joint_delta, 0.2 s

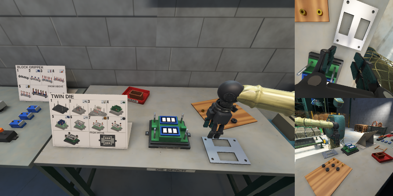R joints 118 73 63 132 -84 -84 -30, 531 -323 147, 0 1 -100, -100 5 0, 54. Torso joints 638. Base. Camera 136 -2 659, 79 -1 -62, -1 -100 0

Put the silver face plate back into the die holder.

R494557470499457500450497 B500500500
